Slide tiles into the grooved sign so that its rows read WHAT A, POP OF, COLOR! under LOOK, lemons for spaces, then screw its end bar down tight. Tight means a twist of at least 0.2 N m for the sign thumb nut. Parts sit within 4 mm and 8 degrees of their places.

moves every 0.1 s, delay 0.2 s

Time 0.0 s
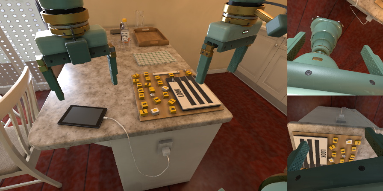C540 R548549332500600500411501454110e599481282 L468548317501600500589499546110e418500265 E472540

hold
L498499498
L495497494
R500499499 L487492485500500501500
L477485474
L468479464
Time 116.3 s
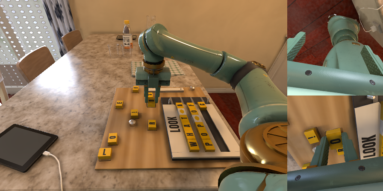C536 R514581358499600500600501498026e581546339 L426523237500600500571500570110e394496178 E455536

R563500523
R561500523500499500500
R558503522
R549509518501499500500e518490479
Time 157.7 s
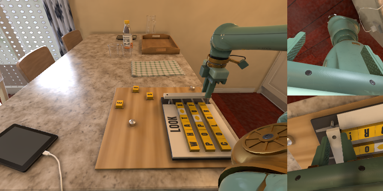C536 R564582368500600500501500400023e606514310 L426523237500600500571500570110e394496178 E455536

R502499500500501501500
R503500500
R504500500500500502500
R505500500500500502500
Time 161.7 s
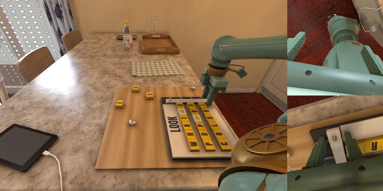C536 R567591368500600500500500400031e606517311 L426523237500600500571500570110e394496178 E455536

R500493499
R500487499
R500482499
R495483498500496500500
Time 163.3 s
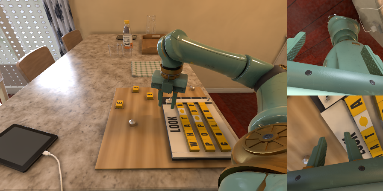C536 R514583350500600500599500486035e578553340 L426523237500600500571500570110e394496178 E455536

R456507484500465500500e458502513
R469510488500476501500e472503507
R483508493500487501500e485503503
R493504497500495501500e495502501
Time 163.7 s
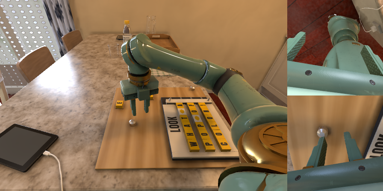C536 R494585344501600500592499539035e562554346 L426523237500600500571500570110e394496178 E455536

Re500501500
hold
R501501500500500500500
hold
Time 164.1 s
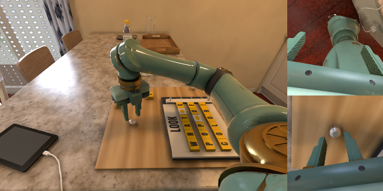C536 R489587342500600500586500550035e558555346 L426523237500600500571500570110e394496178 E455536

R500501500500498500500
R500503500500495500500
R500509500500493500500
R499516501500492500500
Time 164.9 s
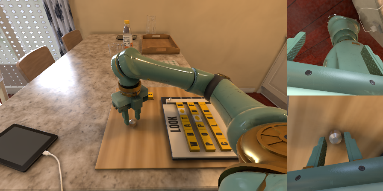C536 R489594342501600500580500560035e558560345 L426523237500600500571500570110e394496178 E455536

R500500499500500501465
hold
R501499500500500500500
R500499500
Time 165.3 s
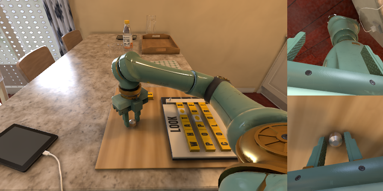C536 R489595342500600500579500561023e558561345 L426523237500600500571500570110e394496178 E455536

R504497502500498500500
R511492506500493500500
R524483514500485500500
R541472524500475500500e537477494
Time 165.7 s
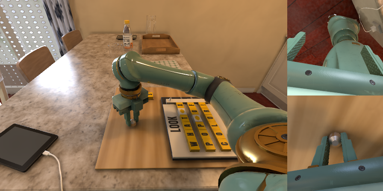C536 R490595342500600500579500562023e559561345 L426523237500600500571500570110e394496178 E455536

R552471530500468500500
R557479533500465500500
R557490533501464499500
R556497533501465499500
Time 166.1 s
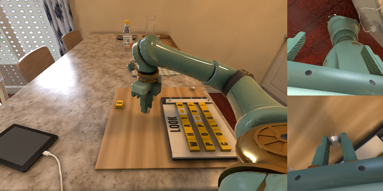C536 R508584354499600500547501588023e578552340 L426523237500600500571500570110e394496178 E455536

R546499527500471499500
R531498518501480500500
R515499509501489500500
R506499504
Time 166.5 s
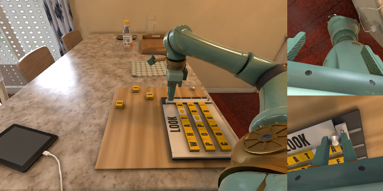C536 R528583366500600499505501600023e591544333 L426523237500600500571500570110e394496178 E455536

hold
hold
hold
hold
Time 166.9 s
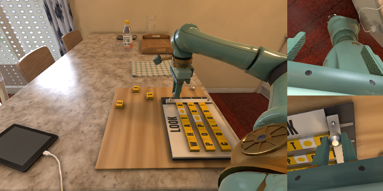C536 R533582368500600500496500600023e593540331 L426523237500600500571500570110e394496178 E455536

hold
R498500499
R496499499
R495499500
R494500500
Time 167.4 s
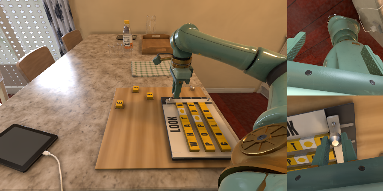C536 R532582368500600500496500600023e593541332 L426523237500600500571500570110e394496178 E455536

R495500499
R495500499
R495500500
R494501500
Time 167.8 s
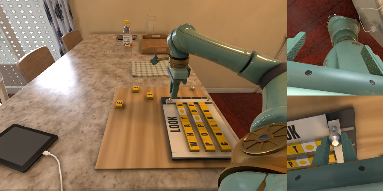C536 R529583368500600500496500600023e590545333 L426523237500600500571500570110e394496178 E455536

R494501500
R495501499
R498501499
R500502500
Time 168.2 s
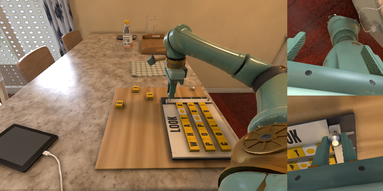C536 R527583368500600500496500600023e588547334 L426523237500600500571500570110e394496178 E455536

R501502500
R501503499
R500503499
R500502500
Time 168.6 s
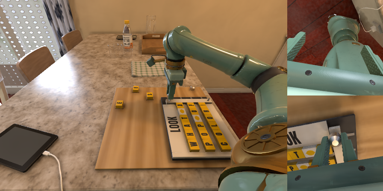C536 R527584368500600500496500600023e588548335 L426523237500600500571500570110e394496178 E455536

R500502500
R500503500
R500503499
R500503499
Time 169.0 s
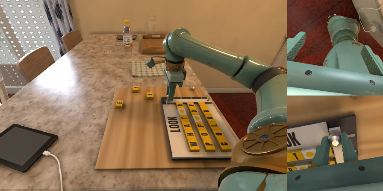C536 R527586368500600500496500600023e588548334 L426523237500600500571500570110e394496178 E455536

R501502500
R501502500
hold
R500501500
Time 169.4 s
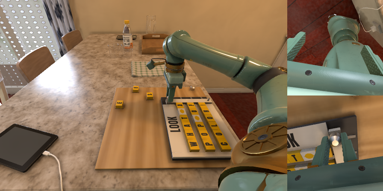C536 R527587368500600500496500600023e589548334 L426523237500600500571500570110e394496178 E455536

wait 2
R500501500500502500506
R500501500500506500500
R500501500500515500500
R500501500500526500500
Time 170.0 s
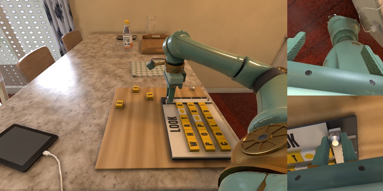C536 R527587368500600500498500600023e589548334 L426523237500600500571500570110e394496178 E455536

R500501499500537500500
R500501499500546500500
R500501499499550500500
R500501499499552500500
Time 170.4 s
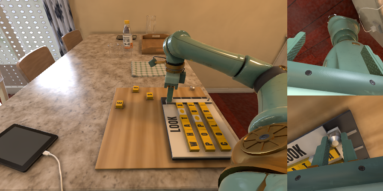C536 R527587368500600500533500594024e589547334 L426523237500600500571500570110e394496178 E455536

R499501498499553500500
R499501498499553500500
R499501498499553500500
R499501498499552500500
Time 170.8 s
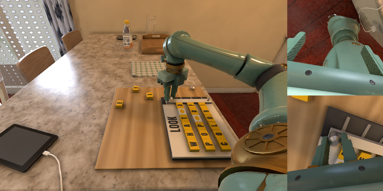C536 R527587368500600500594500535024e589545334 L426523237500600500571500570110e394496178 E455536

R498501498499552501500
R498501498499552501500
R498500498499553500500
R497500498499553500500
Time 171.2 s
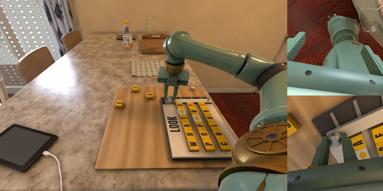C536 R527587368500600500591500458024e589545334 L426523237500600500571500570110e394496178 E455536

R497500498499553501500
R497500498500552501500
R497500499500553501500
R497500499499553501500
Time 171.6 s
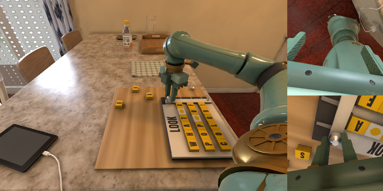C536 R527587368501600500534500406024e589544334 L426523237500600500571500570110e393496178 E455536

R497500499499553501500
R497500500499553501500
R497500500500553501500
R497500500500552501500
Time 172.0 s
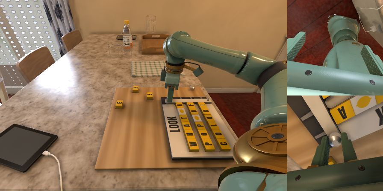C536 R527588368501600500466500406024e589544334 L426523237500600500571500570110e393496178 E455536

R497500500500552501500
R497500500500553501500
R498500501500553501500
R498500501500552501500
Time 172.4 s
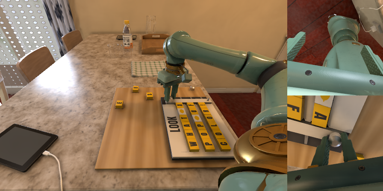C536 R527588368501600500409501458024e590543334 L426523237500600500571500570110e394496178 E455536

R498500501500551501500
R498500501500550501500
R498500501500542501500
R499500501500532500500
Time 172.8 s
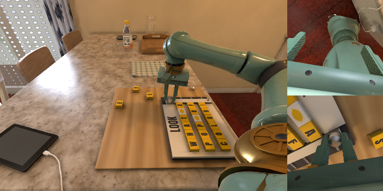C536 R527588368500600500410500544024e590543334 L426523237500600500571500570110e394496178 E455536

R499500500500520500500
R499500500500510501500
R499500500500504501500
R499500500500502500500
